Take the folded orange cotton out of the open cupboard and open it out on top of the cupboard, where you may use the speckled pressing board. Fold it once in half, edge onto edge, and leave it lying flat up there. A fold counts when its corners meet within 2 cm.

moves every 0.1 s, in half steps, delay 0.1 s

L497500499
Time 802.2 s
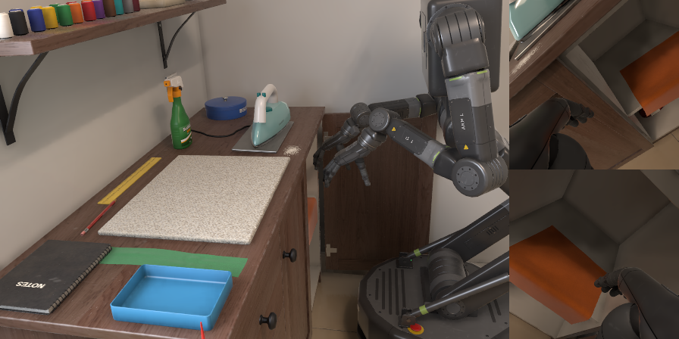C522 R558673669500600500403500523096t515488623i521606624m504606625r487607622l472604602e659617675 L558653588500600500597500477096t515512623i521394624m504394625r487393622l472396602e624621517

Lm500502500
Li498500500m500519499r500511501l500502501
R497498499 Li496500500m500544485r500542494l502524507
Li495500500m501556462r502564467l506554496
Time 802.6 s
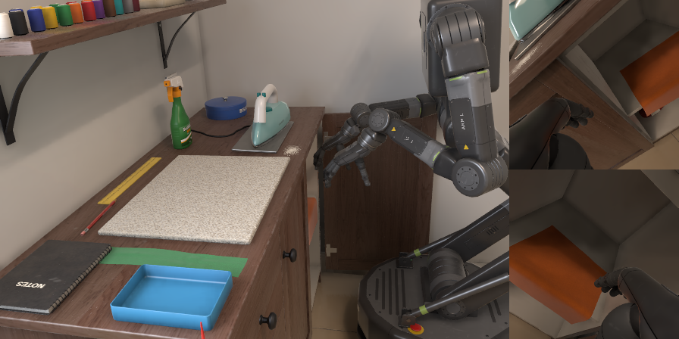C522 R558673669500600500403500523096t515488623i521606624m504606625r487607622l472604602e659617675 L558653588500600500597500477096t515512623i521394624m504399625r487395622l472396603e624621517

Lm502542456r503552448l507562468
Li498500500m502519468r502523454l504539454
Lr501504475l502512462
Lm501501493
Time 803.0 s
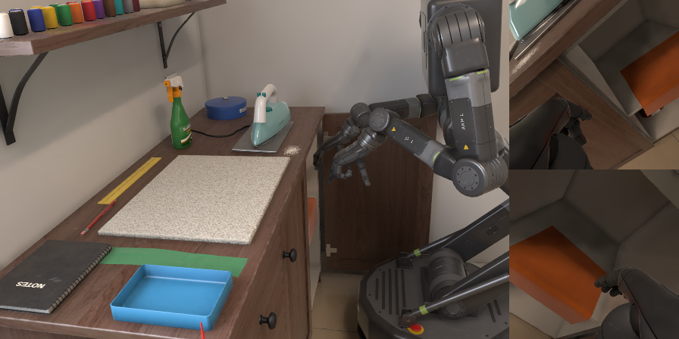C522 R558673668500600500403500523096t515488623i521606624m504606625r487607622l472604602e659617675 L558653588500600500597500477071t515512623i516396624m506456580r490459571l478462570e624621517

Lm500500495r500500498
Rm500498500 Lr500500498l500500498
Ri498500500m500481499r500489501l500498501
Ri496500500m500456485r500458494l502476507 Lr500500499
